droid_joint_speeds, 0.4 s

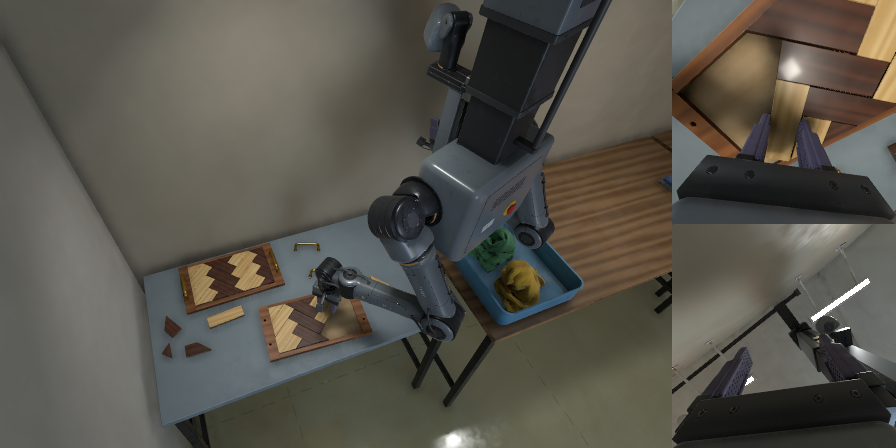R joints -35 7 0 138 -2 66 -1, 267 -229 557, 17 13 98, -8 99 -12, 94. L joints -37 -10 14 123 -4 -85 -82, 207 294 36, 0 0 -100, 93 36 0, 38. Torso joints 512. Camera -336 798 1305, 48 -46 -75, -66 -75 4

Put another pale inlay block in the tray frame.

[0.00, 0.00, 0.00, 0.00, 0.00, 0.00, 0.00, 0.00, 0.01, 0.00, 0.00, 0.00, 0.01, -0.01, 0.02, 0.62, 0.000]
